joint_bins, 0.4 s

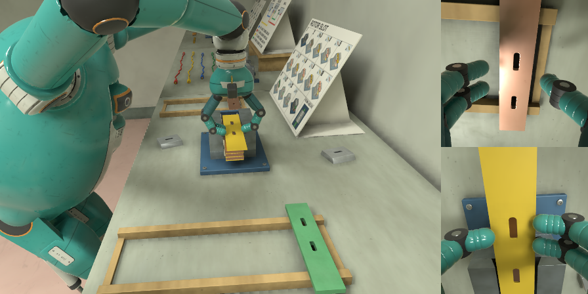R joints -34 135 65 114 -66 76 60, 422 -244 98, 0 0 -100, -99 11 0, 32, tips 0 -26 130, 12 23 131, -12 23 131. L joints 109 74 -76 105 -81 87 50, 502 226 62, 0 0 -100, 99 -11 0, 49, tips 0 33 146, 12 -32 146, -12 -33 147. Torso joints 402. Base. Camera 305 -941 401, 11 90 -43, 99 -15 -5

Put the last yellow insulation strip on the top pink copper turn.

125 129 125 130 125 123 129 35 128 128 128 128 128 128 128 128 128 128 128 128 128 128 128 128 99 128 128 128 128 128 128 128 128 128 128 128 128 128
